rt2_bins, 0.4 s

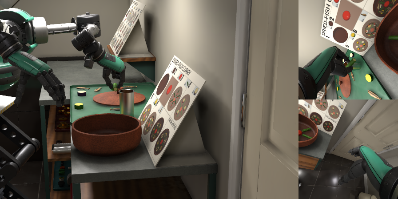R 340 -400 247, 1 0 -100, 100 0 1, 96, tips 15 -12 123, 21 106 124, 4 106 125, -13 107 122, -28 104 102. L 457 106 165, -7 44 -89, -98 -17 0, 3, tips 16 -34 124, 16 -60 126, 6 -44 63, -10 -43 56, -22 -42 51. Base. Camera 736 -1566 582, -9 96 -27, 100 9 0

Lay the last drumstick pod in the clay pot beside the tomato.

0 128 128 128 128 128 128 0 128 128 128 128 128 128 128 128 128 128 128 128 128 128 128 120 45 104 128 127 140 255 128 128 128 128 128 128 128 128 128 128 128 128 128 128 128 128 128 128
